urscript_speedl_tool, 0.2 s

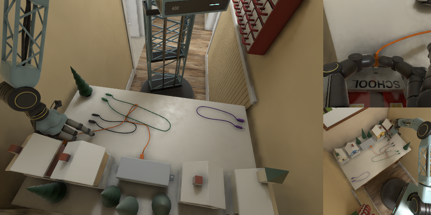R -414 654 251, 6 99 -12, 99 -7 -7, 5, tips 0 -16 158, 30 107 170, 0 12 160, -30 107 169. Base. Camera 676, 2 84 54, 100 -2 0

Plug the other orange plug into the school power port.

speedl(in_tool([-0.006, 0.000, -0.012, 0.15, -0.02, -0.06]), a=5)
rq_move(255)
set_thumb([0.000, 0.005, -0.002])
set_index([0.000, -0.010, 0.007])
set_middle([0.000, -0.005, -0.005])
set_ring([0.000, -0.010, 0.006])
set_base([0.000, 0.000, 0.00])
